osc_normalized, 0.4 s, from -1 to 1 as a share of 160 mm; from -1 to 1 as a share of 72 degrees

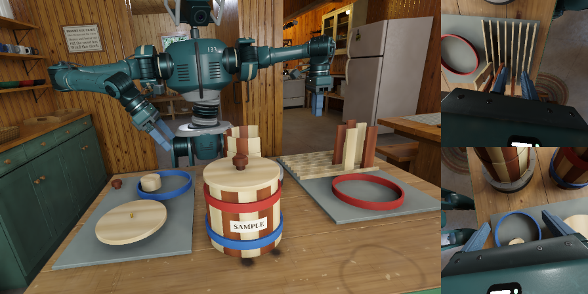R 441 -118 171, 0 55 -84, 100 1 0, 110. L 376 385 200, 0 0 -100, -99 16 0, 28. Base. Camera 1155 -17 372, -95 7 -32, 10 99 -8

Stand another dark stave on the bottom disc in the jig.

[0.000, 0.000, 0.000, 0.000, 0.000, 0.000, -1.00, 0.006, 0.514, -0.006, -0.001, 0.003, 0.089, 0.49, 0.000, 0.000, 0.000]
